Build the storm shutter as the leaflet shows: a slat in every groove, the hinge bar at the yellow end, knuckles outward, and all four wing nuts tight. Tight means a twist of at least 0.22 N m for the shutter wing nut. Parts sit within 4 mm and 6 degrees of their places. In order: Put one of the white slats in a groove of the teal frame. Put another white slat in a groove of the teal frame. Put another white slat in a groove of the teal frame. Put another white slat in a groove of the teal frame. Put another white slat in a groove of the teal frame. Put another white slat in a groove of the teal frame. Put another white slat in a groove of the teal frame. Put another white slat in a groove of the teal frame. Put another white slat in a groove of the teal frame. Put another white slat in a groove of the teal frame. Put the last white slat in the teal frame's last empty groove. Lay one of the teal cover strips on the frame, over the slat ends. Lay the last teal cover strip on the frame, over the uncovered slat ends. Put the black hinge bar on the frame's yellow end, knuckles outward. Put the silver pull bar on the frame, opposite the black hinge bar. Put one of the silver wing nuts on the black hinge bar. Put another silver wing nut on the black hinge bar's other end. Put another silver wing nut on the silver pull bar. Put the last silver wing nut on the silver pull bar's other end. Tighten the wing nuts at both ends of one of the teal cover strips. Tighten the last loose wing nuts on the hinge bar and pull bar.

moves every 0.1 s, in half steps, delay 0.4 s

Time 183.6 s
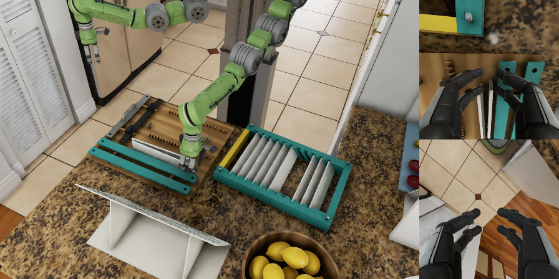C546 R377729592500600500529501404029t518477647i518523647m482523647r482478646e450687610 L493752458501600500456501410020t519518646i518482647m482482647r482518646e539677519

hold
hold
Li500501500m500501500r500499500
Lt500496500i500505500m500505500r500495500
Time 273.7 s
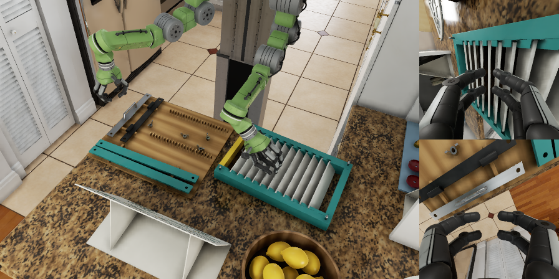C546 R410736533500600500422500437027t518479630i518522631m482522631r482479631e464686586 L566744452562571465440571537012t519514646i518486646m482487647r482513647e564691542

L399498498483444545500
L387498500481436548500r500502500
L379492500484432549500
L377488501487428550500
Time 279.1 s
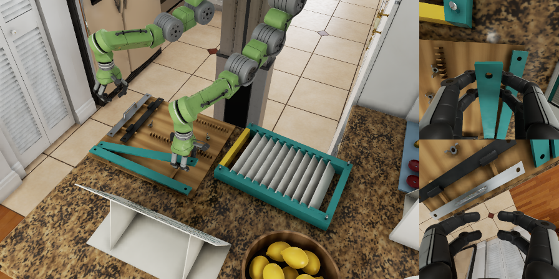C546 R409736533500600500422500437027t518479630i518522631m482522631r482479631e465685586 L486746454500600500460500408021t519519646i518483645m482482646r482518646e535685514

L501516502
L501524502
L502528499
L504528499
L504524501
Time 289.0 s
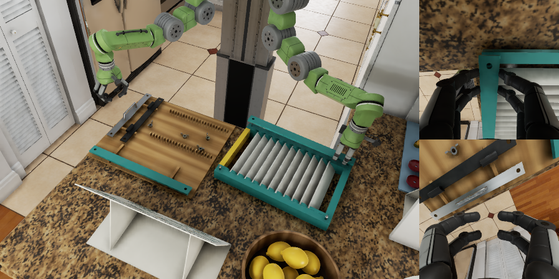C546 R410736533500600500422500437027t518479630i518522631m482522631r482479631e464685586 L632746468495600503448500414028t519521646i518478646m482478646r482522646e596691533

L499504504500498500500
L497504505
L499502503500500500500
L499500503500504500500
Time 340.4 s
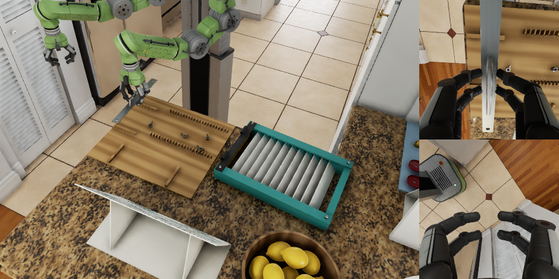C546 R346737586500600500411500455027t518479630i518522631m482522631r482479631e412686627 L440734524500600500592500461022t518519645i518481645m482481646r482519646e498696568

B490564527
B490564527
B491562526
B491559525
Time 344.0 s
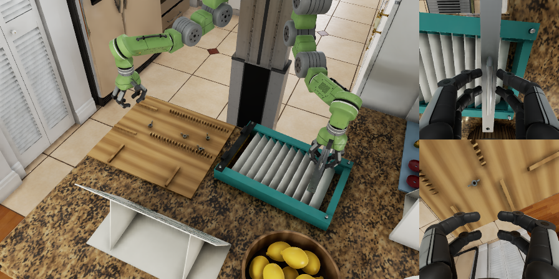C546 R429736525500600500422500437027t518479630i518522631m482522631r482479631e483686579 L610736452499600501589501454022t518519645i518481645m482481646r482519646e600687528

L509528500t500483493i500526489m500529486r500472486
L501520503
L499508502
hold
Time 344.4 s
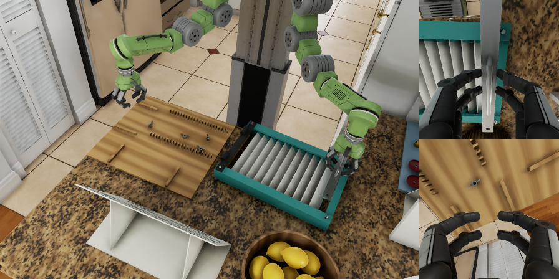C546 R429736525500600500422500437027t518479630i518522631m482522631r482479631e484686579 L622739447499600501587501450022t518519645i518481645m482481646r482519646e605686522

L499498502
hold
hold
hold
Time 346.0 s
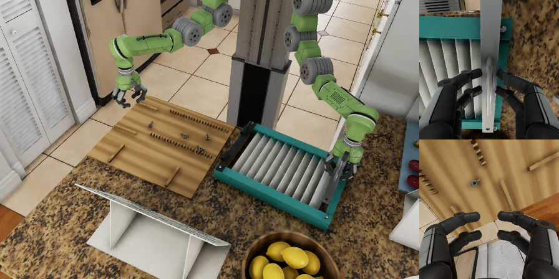C546 R429736525500600500422500437027t518479630i518522631m482522631r482479631e484686579 L622744447500600500587500450022t518519645i518481645m482481646r482519646e605689522

L499500466
L499502479
L500504491
hold
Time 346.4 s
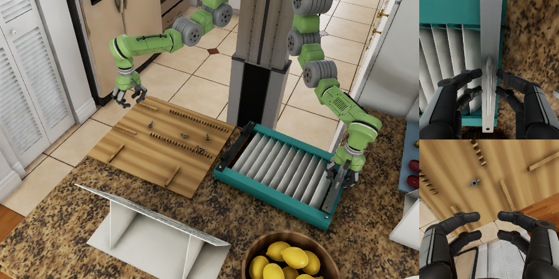C546 R429736525500600500422500437027t518479630i518522631m482522631r482479631e484686579 L622744439501600503586501449022t518519645i518481645m482481646r482519646e606687514

hold
hold
L499498502
L499500502
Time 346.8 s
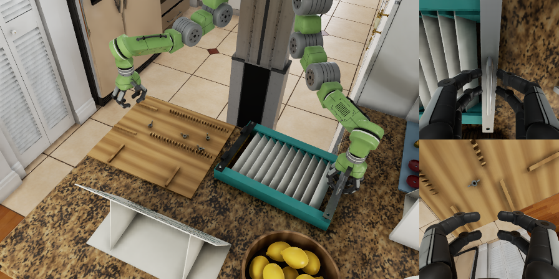C546 R429736525500600500422500437027t518479630i518522631m482522631r482479631e484686579 L622746434501600503586501449022t518519645i518481645m482481646r482519646e606685508

L498502504499498497500
L499504506
L501506507
L501504507
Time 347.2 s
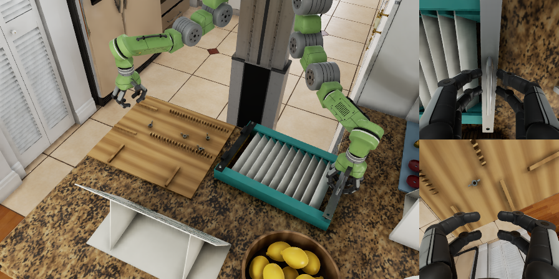C546 R429736525500600500422500437027t518479630i518522631m482522631r482479631e484686579 L622746434501600503586501449022t518519645i518481645m482481646r482519646e606685508

L497500505
L497498501
L498498499
L501498498501500498500
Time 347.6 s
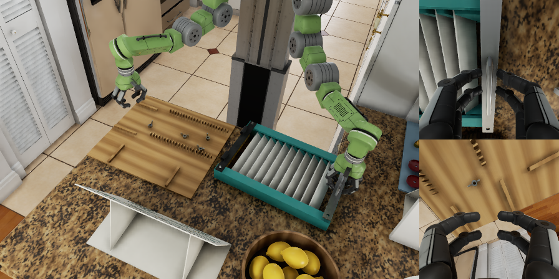C546 R429736525500600500422500437027t518479630i518522631m482522631r482479631e484686579 L622747435502600503587500450022t518519645i518481645m482481646r482519646e606686509

hold
L503500504500500500500
L502500505
L499502506497500501500
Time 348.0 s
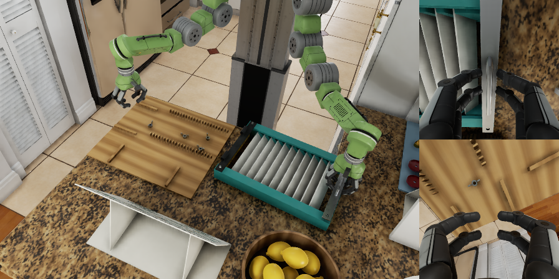C546 R429736525500600500422500437027t518479630i518522631m482522631r482479631e484686579 L622747434502600503587500450022t518519645i518481645m482481646r482519646e606686509

L497502505497498501500
L498502504497498501500
L502500501497502501500
L504500502
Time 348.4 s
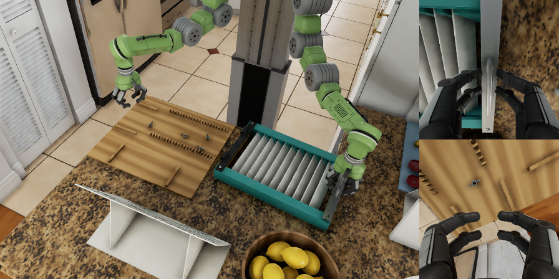C546 R429736525500600500422500437027t518479630i518522631m482522631r482479631e484686579 L622748435502600503587500450022t518519645i518481645m482481646r482519646e606686509

L501500503
L497502505499498502500
L499504506
L502504505
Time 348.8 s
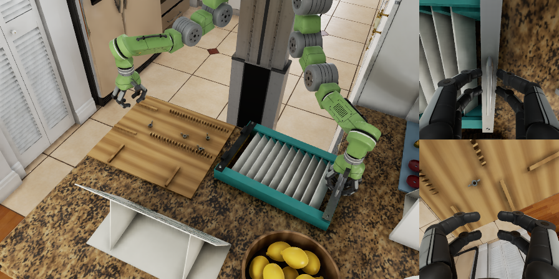C546 R429736525500600500422500437027t518479630i518522631m482522631r482479631e484686579 L622749435501600501586499450022t518519645i518481645m482481646r482519646e606688510

L501502503
L499500502
L496500503
L496502503
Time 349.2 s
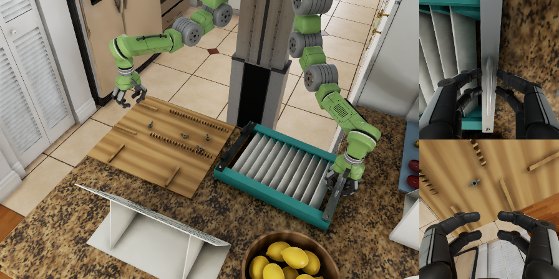C546 R429736525500600500422500437027t518479630i518522631m482522631r482479631e484686579 L622750435501600501587500450022t518519645i518481645m482481646r482519646e606688511

L499502502
L499502502i500525490r500472487
hold
hold
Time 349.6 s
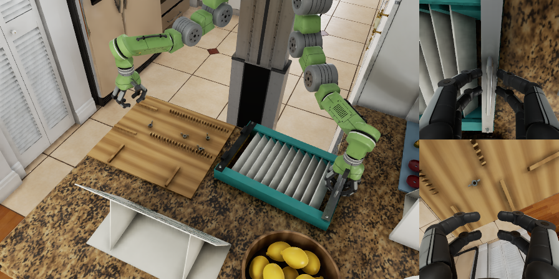C546 R429736525500600500422500437027t518479630i518522631m482522631r482479631e484686579 L622750435501600501587500450022t518519645i518481645m482481646r482519646e606688510

hold
L501500503
L504500502
hold
L504500502498500499500m500528486r500473487
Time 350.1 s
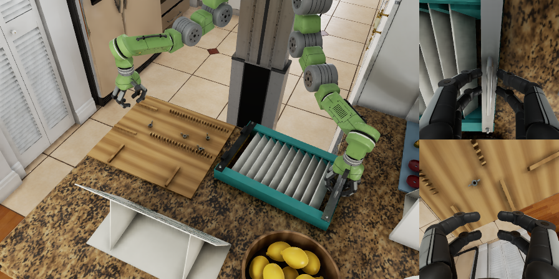C546 R429736525500600500422500437027t518479630i518522631m482522631r482479631e484686579 L622751435501600501587500450022t518519645i518481645m482481646r482519646e606689510

L502498501
L500498500
L502498501499500502500
hold
L501500503
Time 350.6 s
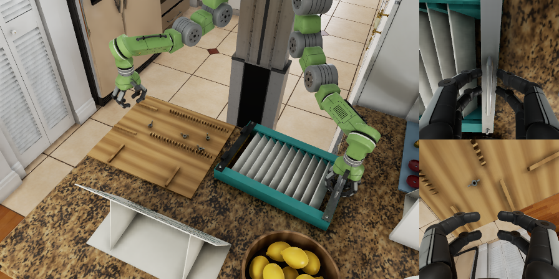C546 R429736525500600500422500437027t518479630i518522631m482522631r482479631e484686579 L622751435501600501587500450022t518519645i518481646m482481646r482519646e606689510

L500500504498500499500
hold
hold
hold
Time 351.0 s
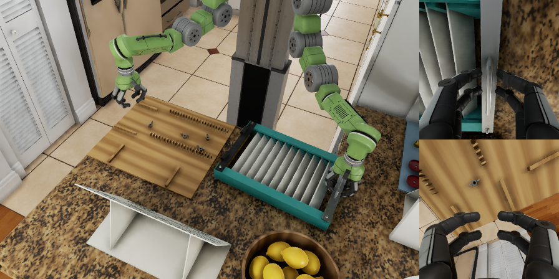C546 R429736525500600500422500437027t518479630i518522631m482522631r482479631e484686579 L622751435500600500587500450022t518519645i518481646m482481646r482519646e606689510

Lt500491497i500513496m500515495r500486495
Lt500499500i500501500m500501500r500499500
Lt500501500i500499500m500499500r500501500
Lt500501500i500499500m500499500r500501500
Lt500502500i500498500m500499500r500501500
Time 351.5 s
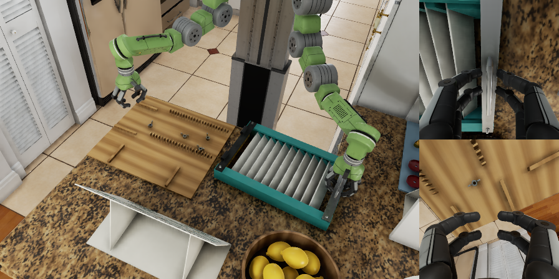C546 R429736525500600500422500437027t518479630i518522631m482522631r482479631e484686579 L622751435501600500587499450023t518519645i518481646m482481646r482519646e606689511

Li500498500m500498500r500502500
Lt500502500
Lt500500499
Lt500501500i500498500m500498500r500502500
Lt500502500m500498500r500502500
Lt500502501i500498500r500502500
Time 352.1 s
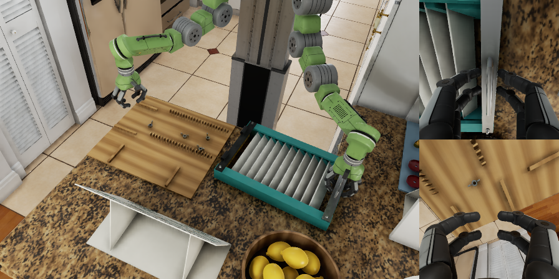C546 R429736525500600500422500437027t518479630i518522631m482522631r482479631e484686579 L622751435500600500587499450029t518522646i518478646m482478646r482522646e606689511

Lm500499500
hold
Lt500501500m500499500
hold
L498490504
L500478504
L497460505
L495442506
L479442512500496500500t500495500i500505500m500505500r500495500
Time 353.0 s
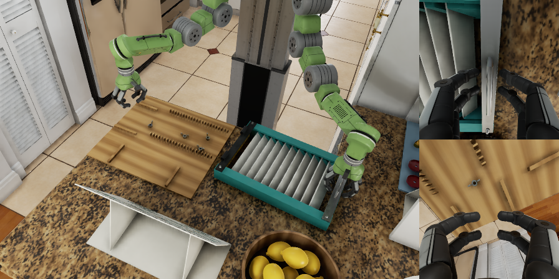C546 R429736525500600500422500437027t518479630i518522631m482522631r482479631e484686579 L622751435500600500587499450035t518526646i518475646m482475646r482525646e606689511

L458456522502492501500t500489500i500510500m500511500r500490500
L434476534502488501500t500492498i500511497m500512497r500488497
L414494547500484500500t500499500i500501500m500501500r500499500
L398502557500480500500t500498501i500502501m500502501r500498501
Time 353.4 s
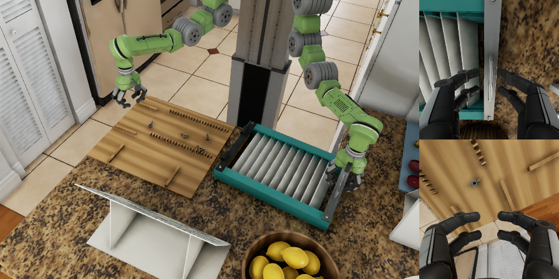C546 R429736525500600500422500437027t518479630i518522631m482522631r482479631e484686579 L621742436501600499587499450035t518526646i518475646m482475646r482525646e606687512

L390502559502478501500t500490497i500513496m500513496r500487496
L389500561502478501500t500500501i500500501m500500501r500499501
L391500562502478501500t500496499i500505498m500506498r500494498
L389500561502478501500t500503501i500495502m500495502r500506502
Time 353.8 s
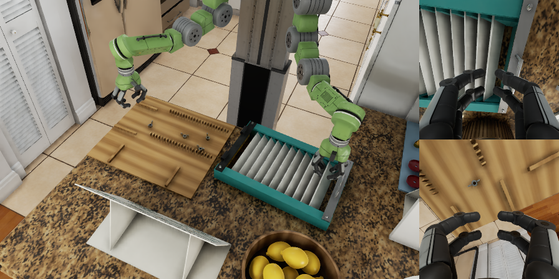C546 R429736525500600500422500437027t518479630i518522631m482522631r482479631e484686579 L606738443501600499591499460019t518518646i518483645m482483646r482517646e600688519

L388502559501478503500t500501500
L386502559501478503500t500503501e475508528
L385502561502478501500t500501501m500498501r500502501
L386502559502478501500i500499501
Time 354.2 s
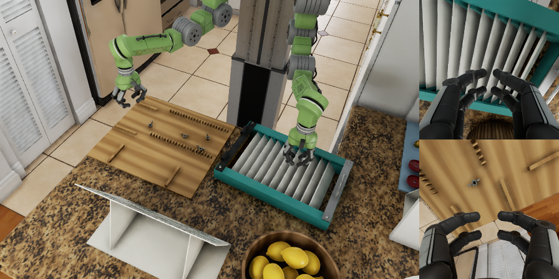C546 R429736525500600500422500437027t518479630i518522631m482522631r482479631e484686579 L582738456501600499597498475008t518513646i518489645m482489645r482510645e593692530

L387504558501478503500
L388502556501478503500
L386498559501478503500
L388498560501478503500
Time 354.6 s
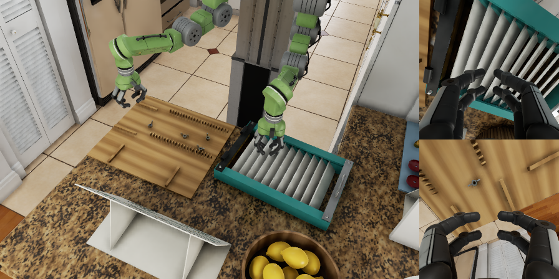C546 R429736525500600500422500437027t518479630i518522631m482522631r482479631e483686579 L558738468502600499600498491014t518515646i518485646m482485646r482515646e587695537

L394504557501480503500
L404504549501482503500
L418500544501484503500
L436508535501486503500
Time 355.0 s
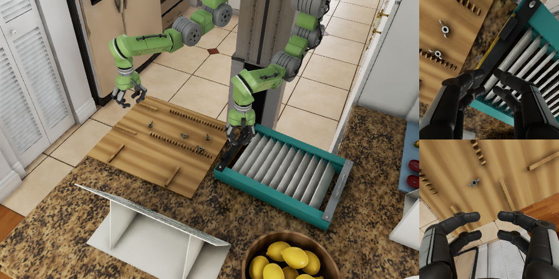C546 R429736525500600500422500437027t518479630i518522631m482522631r482479631e484686579 L533738481501600499600499508014t518515647i518485647m482485647r482515647e580697539

L457526523501490503500e479510498
L477542511501494503500
L493548505
L502542501
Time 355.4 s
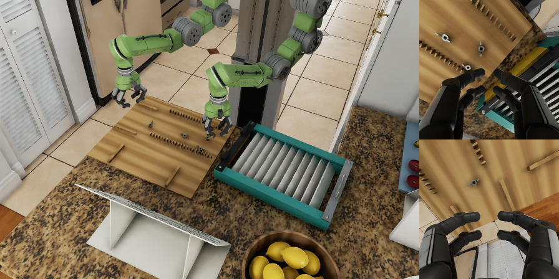C546 R429736525500600500422500437027t518479630i518522631m482522631r482479631e484686579 L513739490501600499598499521014t518515647i518485647m482485647r482515647e571698538

L503532499
L503518499
hold
hold
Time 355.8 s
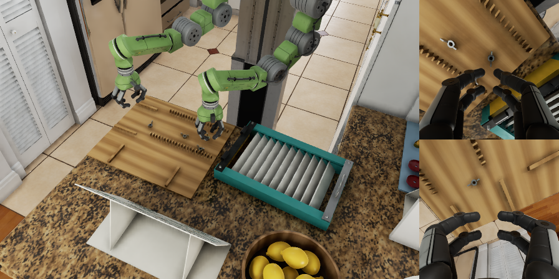C546 R429736525500600500422500437027t518479630i518522631m482522631r482479631e484686579 L509749493501600500597499525014t518515647i518485647m482485647r482515647e568703538

hold
hold
hold
L504500500
hold
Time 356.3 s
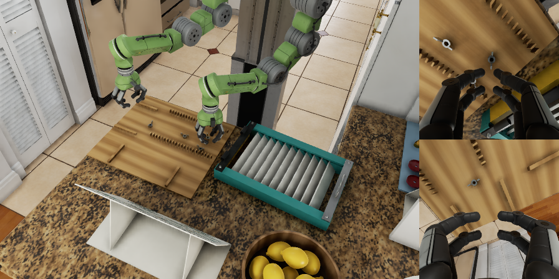C546 R429736525500600500422500437027t518479630i518522631m482522631r482479631e484686579 L508751492500600500597500525014t518515647i518485647m482485647r482515647e568704538

L504500500
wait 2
L504504506500504500500
L506512510500506500500
L505516507
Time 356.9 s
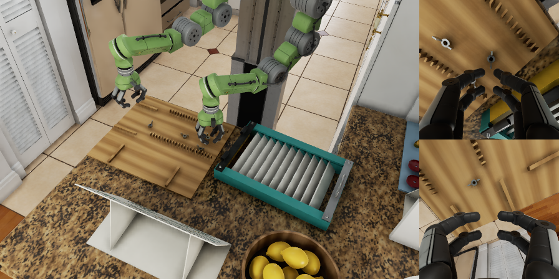C546 R429736525500600500422500437027t518479630i518522631m482522631r482479631e484686579 L509751492500600500597500525014t518515647i518485647m482485647r482515647e569704538

L505518503
L502518501
L502516501
hold
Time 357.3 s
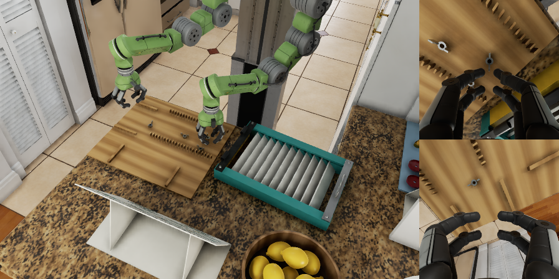C546 R429736525500600500422500437027t518479630i518522631m482522631r482479631e484686579 L509753493500600500598500522014t518515647i518485647m482485647r482515647e569705539

hold
hold
Lt500495500i500506500m500505500r500495500
hold
